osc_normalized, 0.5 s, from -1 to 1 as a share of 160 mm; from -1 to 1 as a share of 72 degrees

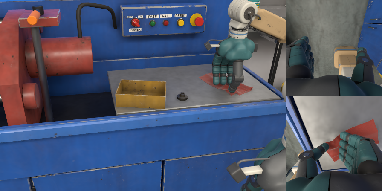R 447 -369 36, 0 -2 -100, -14 -99 2, 35, tips 0 -32 180, 43 29 184, 14 29 184, -14 29 184, -43 29 184. L 660 241 47, 0 0 -100, 0 -100 0, 156, tips 0 97 180, 43 -93 183, 14 -93 183, -14 -93 183, -43 -93 183. Camera 968 536 495, -18 -87 -46, -98 20 1

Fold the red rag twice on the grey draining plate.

[0.009, -0.001, -0.044, 0.002, 0.003, 0.097, 0.54, 0.000, 0.000, 0.000, 0.000, 0.000, 0.000, 0.000, 0.000, 0.000, 0.000, 0.000, 0.000, 0.000, 0.000, 0.000, 0.000, 0.000, 0.000, 0.000, 0.000, 0.000, -1.00, 0.000, 0.000, 0.000, 0.000, 0.000, 0.000, 0.000, 0.000, 0.000, 0.000, 0.000, 0.000, 0.000, 0.000, 0.000]
